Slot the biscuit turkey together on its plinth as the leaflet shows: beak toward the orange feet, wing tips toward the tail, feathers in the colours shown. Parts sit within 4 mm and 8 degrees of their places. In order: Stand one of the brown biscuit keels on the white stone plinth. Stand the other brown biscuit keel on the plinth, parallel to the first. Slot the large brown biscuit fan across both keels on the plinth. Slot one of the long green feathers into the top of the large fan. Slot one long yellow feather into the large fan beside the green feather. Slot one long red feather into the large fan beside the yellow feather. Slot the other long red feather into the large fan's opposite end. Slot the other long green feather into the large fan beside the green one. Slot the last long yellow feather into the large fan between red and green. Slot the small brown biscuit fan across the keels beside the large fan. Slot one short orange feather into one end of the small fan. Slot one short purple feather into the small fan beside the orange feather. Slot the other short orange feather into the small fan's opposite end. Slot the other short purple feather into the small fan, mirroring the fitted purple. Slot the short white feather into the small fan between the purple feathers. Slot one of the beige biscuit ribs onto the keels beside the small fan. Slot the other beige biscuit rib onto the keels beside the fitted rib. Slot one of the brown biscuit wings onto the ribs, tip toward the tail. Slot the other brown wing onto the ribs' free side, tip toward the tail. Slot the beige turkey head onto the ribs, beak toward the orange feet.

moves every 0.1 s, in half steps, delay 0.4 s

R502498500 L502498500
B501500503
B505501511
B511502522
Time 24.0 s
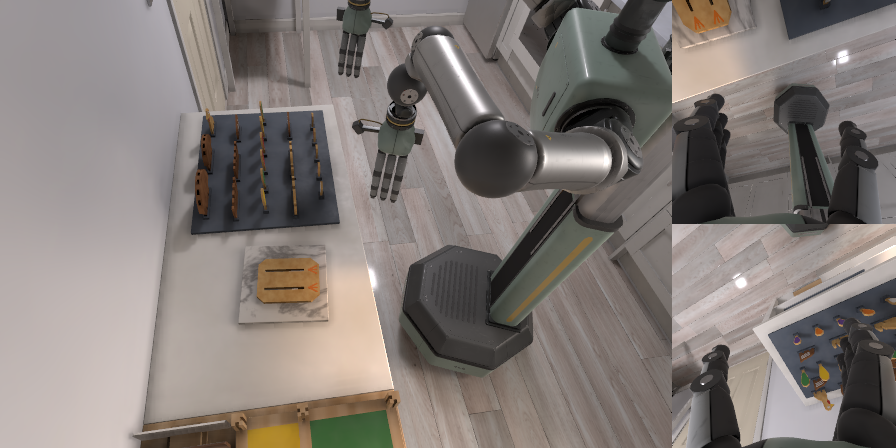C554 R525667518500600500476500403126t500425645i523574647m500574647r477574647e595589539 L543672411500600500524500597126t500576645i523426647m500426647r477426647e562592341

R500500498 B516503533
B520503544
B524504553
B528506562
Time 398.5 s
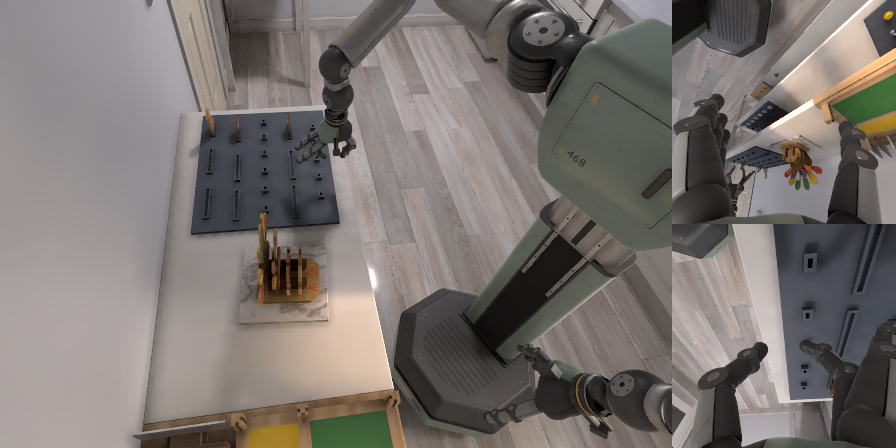C554 R511711462499599514401500488037t500472645i523601631m500526647r477602629e558598492 L595692296469590529431500428126t500576645i523426647m500426647r477426647e672601231

L504500500
L506500497 B500498500
L508498495 B500497500
L507498493 B501496500
L507498493 B501495500
L509500491 B500494500
L511500489 B500493500
L513498487 B501492500
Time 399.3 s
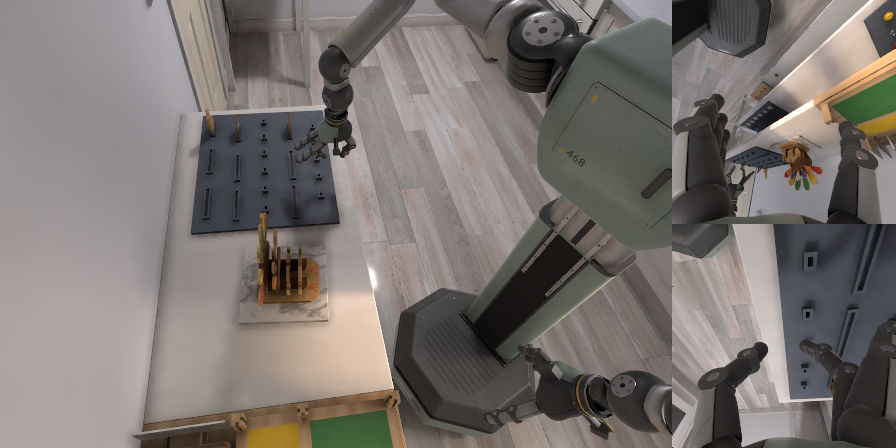C554 R511711462499599514401500488037t500472645i523601631m500526647r477602629e558598493 L595692295469591529431500428126t500576645i523426647m500426647r477426647e673601231

L515498486 B501491500
L514500484 B501490500
L514500482 B501490500
L516498482 B501489500
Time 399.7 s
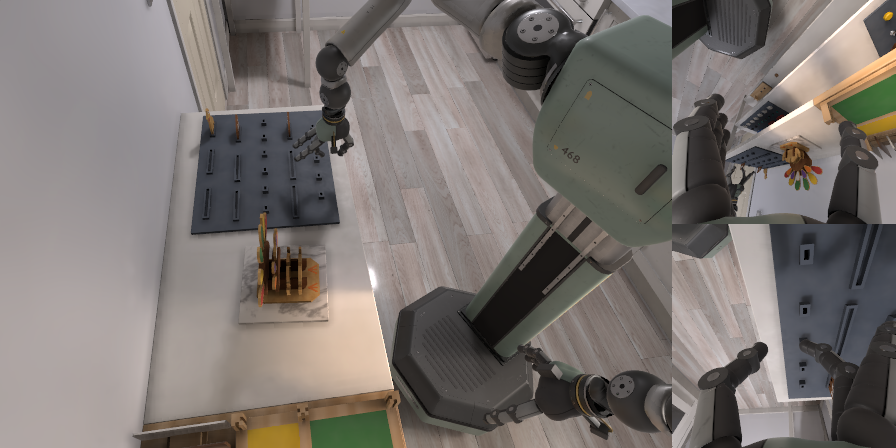C554 R509711464499599514401500488037t500472645i523601631m500526647r477602629e556598495 L595692295469591529431500428126t500576645i523426647m500426647r477426647e675602234

L518498480 B501488501
L520500478 B501487501
L518500478 B501487500
L520498478 B501486500
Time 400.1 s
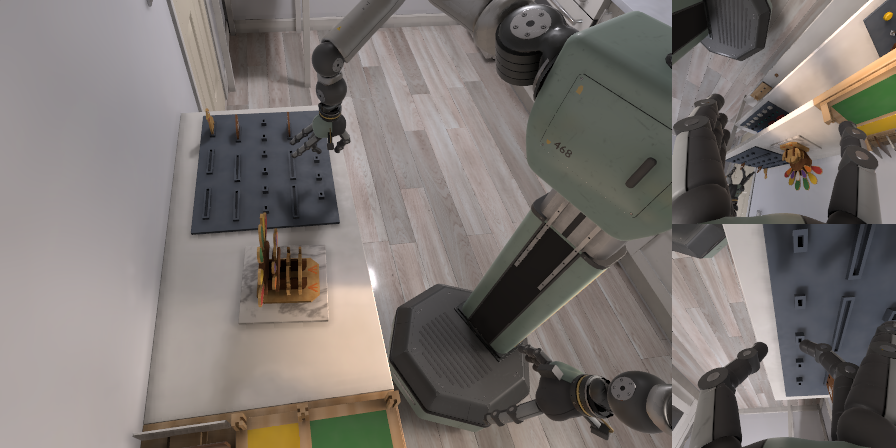C554 R507711468499599514401500488037t500472645i523601631m500526647r477602629e554598498 L595692295469591529431500428126t500576645i523426647m500426647r477426647e678602238

L520498478 B501485500
L521500476 B501484500
L521500476 B502484500
L523500475 B502484500
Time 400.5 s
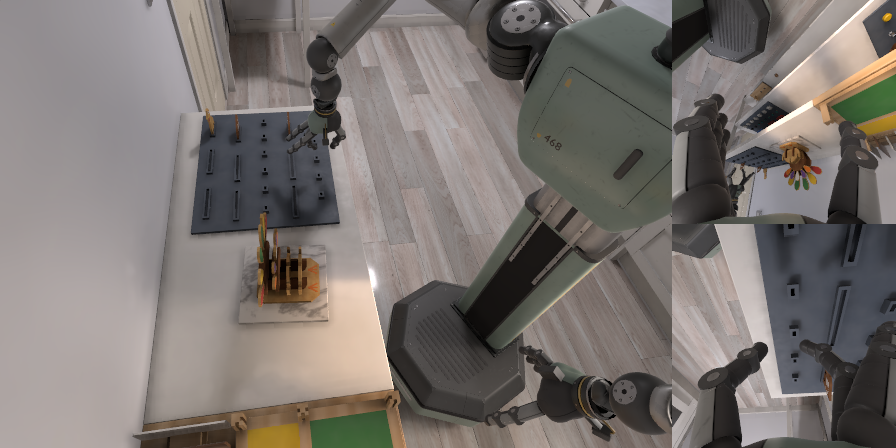C554 R504711472499599514401500488037t500472645i523601631m500526647r477602629e550598502 L596692295469590529431500428126t500576645i523426647m500426647r477426647e681602244

L523500473 B501484500
L523500471 B501484500
L525498473 B502483501
L523498473 B502483501
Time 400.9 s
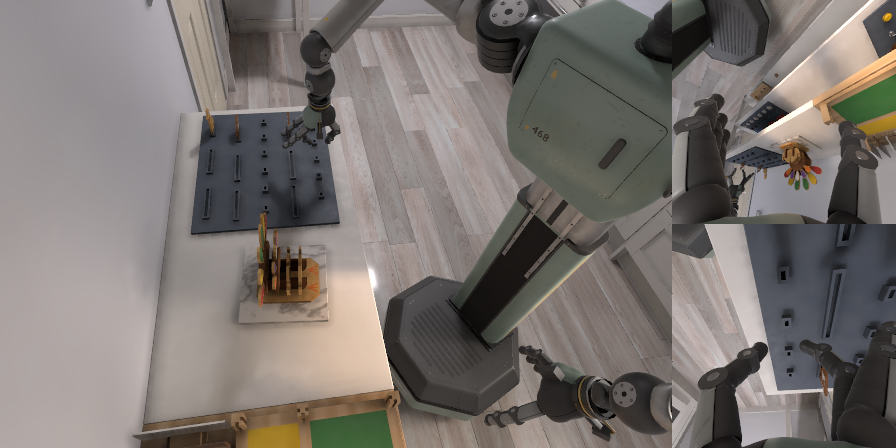C554 R499711477499599514401500488037t500472645i523601631m500526647r477602629e546598508 L596692295469591529431500428126t500576645i523426647m500426647r477426647e685602252

L521500474 B501483500
L523500471 B501483500
L525498473 B501483500
L525498473 B502483500
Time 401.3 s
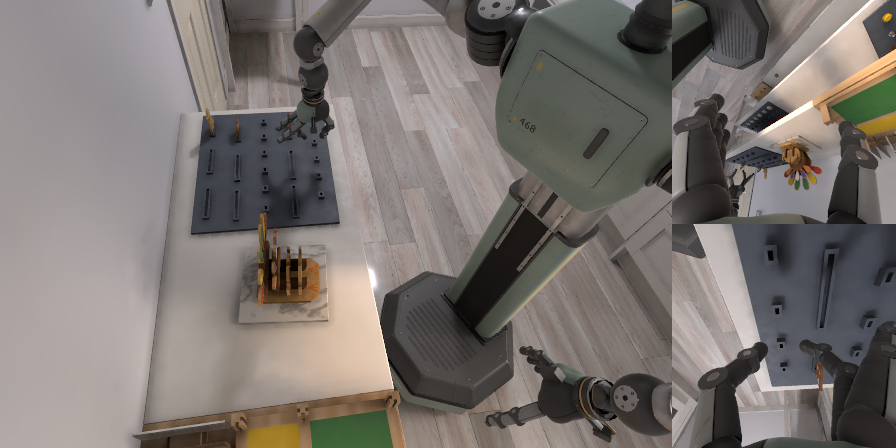C554 R495711483499599514401500488037t500472645i523601631m500526647r477602629e542598513 L596692294469590529431500428126t500576645i523426647m500426647r477426647e687602261

L523500473 B502483500
L521500474 B501483501
L521500472 B501483500
L523498475 B501484500
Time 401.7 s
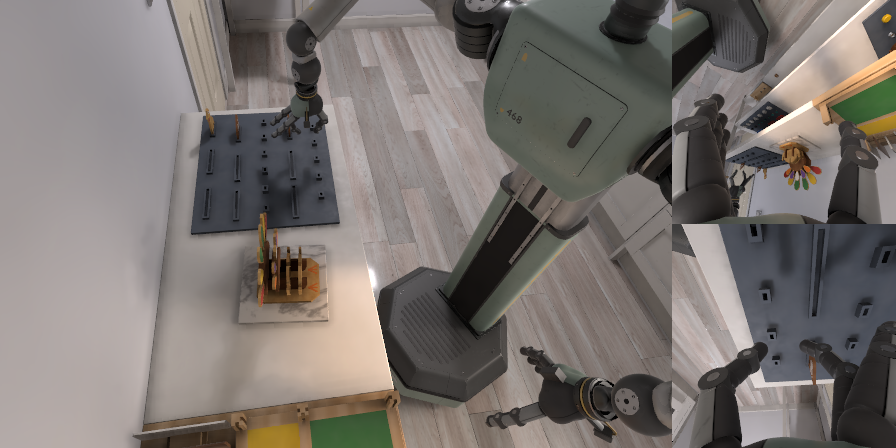C554 R490711489499599514401500487037t500472645i523601631m500526647r477602629e537598519 L596692294469590529431500428126t500576645i523426647m500426647r477426647e689602270

L522498478 B502485500
L521500476e513508511 B501485500
L519500476 B501486500
L518498478 B501487501
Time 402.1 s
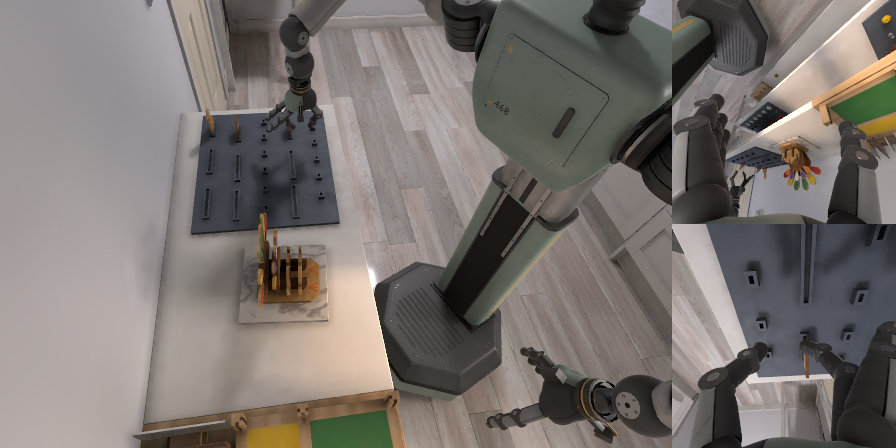C554 R486711494499599514401500487037t500472645i523601631m500526647r477602629e532598525 L596692294469590529431500428126t500576645i523426647m500426647r477426647e688602278

L520498480 B502487501
L518500480 B501487500
L516500480 B501488500
L514500484 B501489500
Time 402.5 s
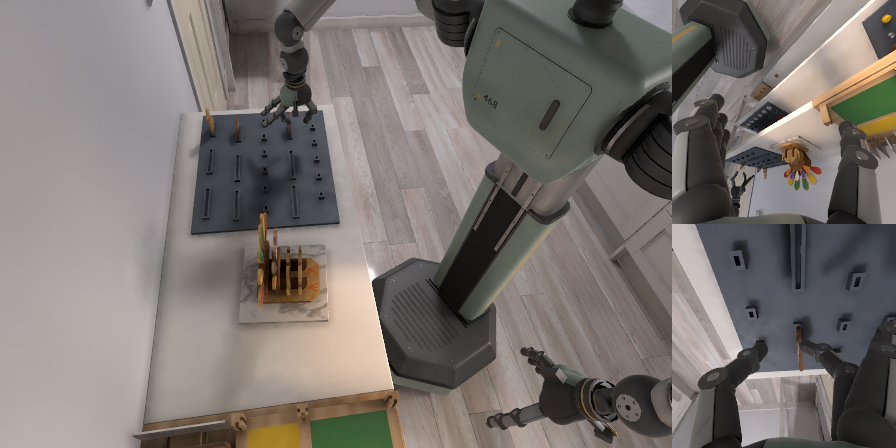C554 R482711499499599514401500487037t500472645i523601631m500526647r477602629e529599530 L596692294469590529431500428126t500576645i523426647m500426647r477426647e688603286

L516500484 B501490500
L515500486 B501491500
L513498489 B501492500
L511498489 B500493500
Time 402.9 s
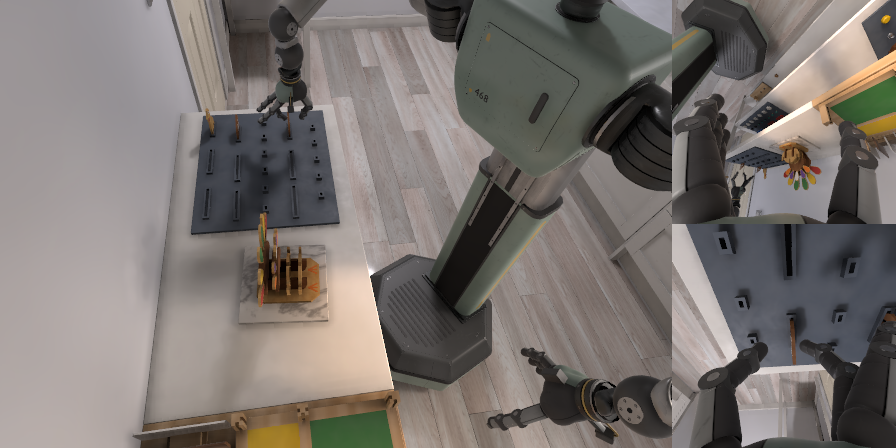C554 R478711504499599514401500487037t500472645i523601631m500526647r477602629e525599535 L596692294469590529431500428126t500576645i523426647m500426647r477426647e687603292

L509500489 B500494500
L509500493 B501495500
L508500495 B501495500
L506500495
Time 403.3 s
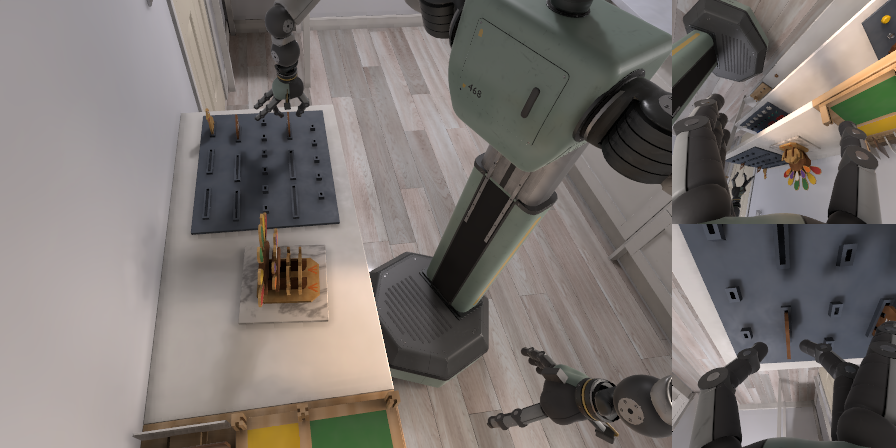C554 R476711507499599514401500487037t500472645i523601631m500526647r477602629e523599538 L597692294469591529431500428126t500576645i523426647m500426647r477426647e685603296

L504498496 B500498500
L504498498
hold
hold
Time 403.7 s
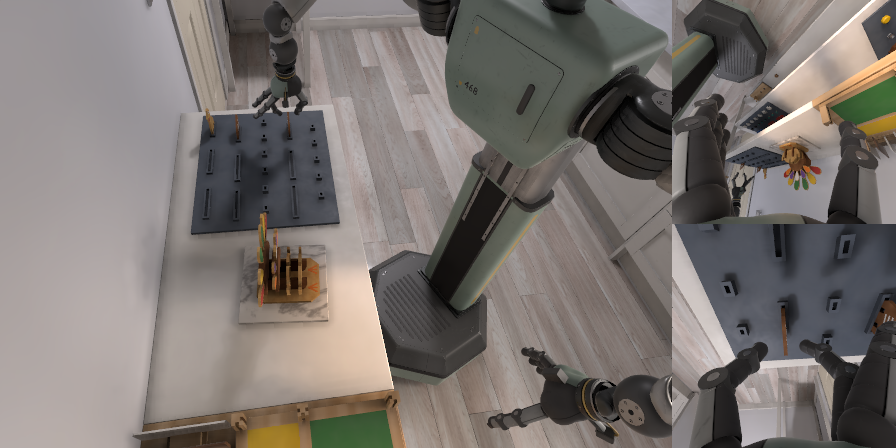C554 R475711509499599514401500487037t500472645i523601631m500526647r477602629e521599540 L597692294469590529431500428126t500576645i523426647m500426647r477426647e684603298

hold
hold
hold
hold
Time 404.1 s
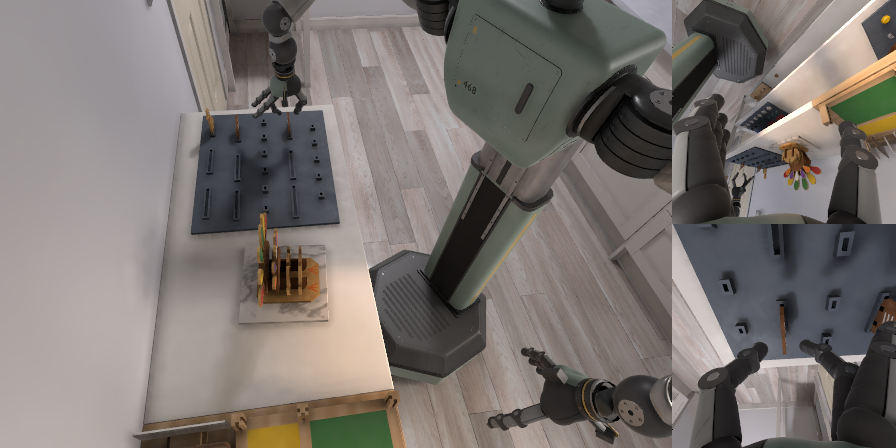C554 R474711509499599514401500487037t500472645i523601631m500526647r477602629e521599540 L597692294469591529431500427126t500576645i523426647m500426647r477426647e684603299

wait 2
R502506504
R503514506
R503522508
R501526510
R503530510500500502500
R503530506
R502526502
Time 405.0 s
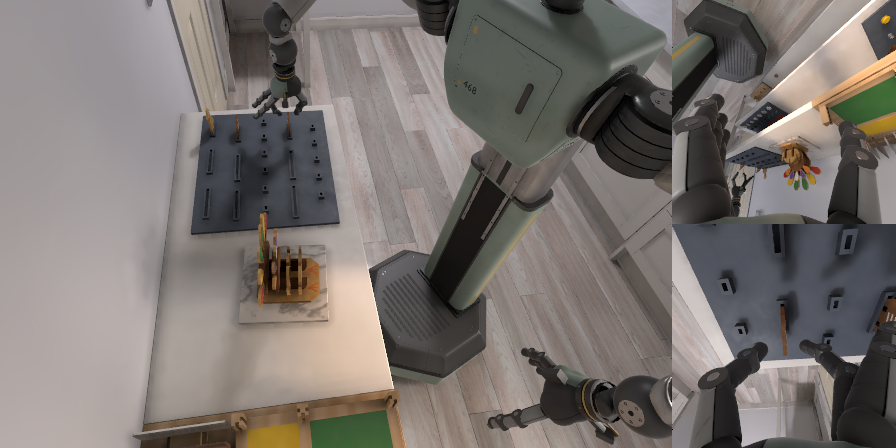C554 R474712510499599514401500487037t500472645i523601631m500526647r477602629e521599540 L597692294469591529431500427126t500576645i523426647m500426647r477426647e684603299

R502522500
R502516500
R502510502
R502504502
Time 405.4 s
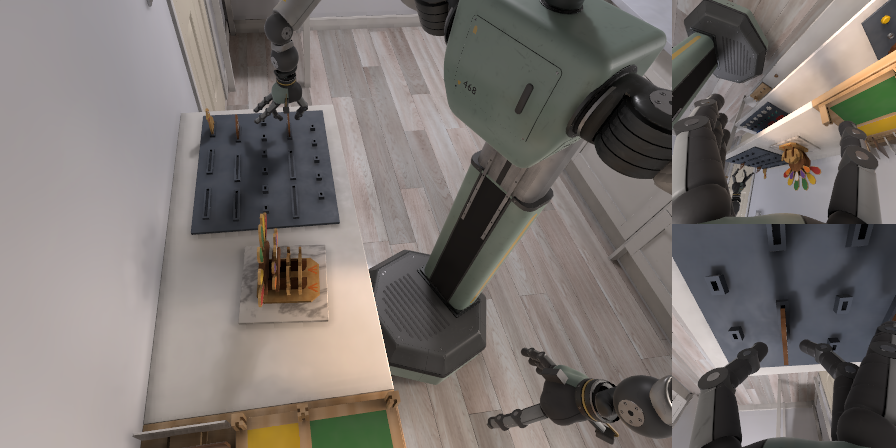C554 R475719511498599514401500487037t500472645i523601631m500526647r477602629e519600539 L597692294469591529431500427126t500576645i523426647m500426647r477426647e684603299

hold
hold
hold
hold
